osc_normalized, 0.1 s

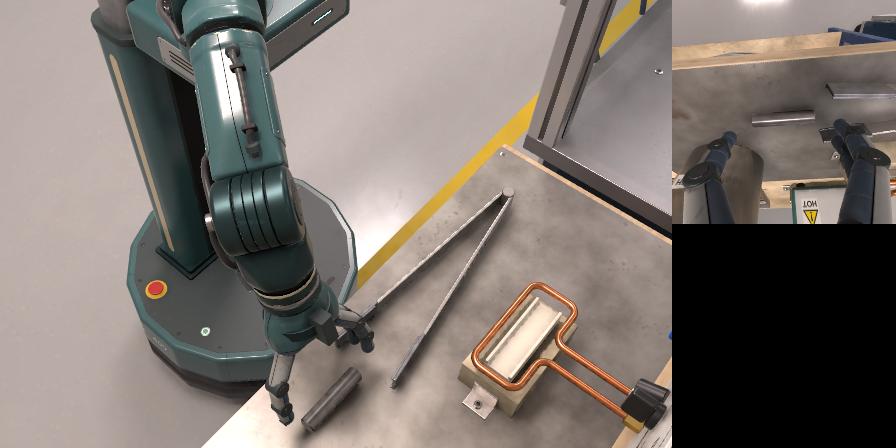R 558 -339 51, 31 0 -95, 3 100 1, 96, tips 0 -56 122, 10 55 123, -10 55 123. Camera 780 -579 753, -39 45 -81, 75 66 0

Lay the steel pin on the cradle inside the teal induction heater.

[0.014, -0.002, -0.030, 0.005, -0.014, -0.014, -0.83, 0.000, 0.000, 0.000, 0.000, 0.000, 0.000, 0.000, 0.000, 0.000]
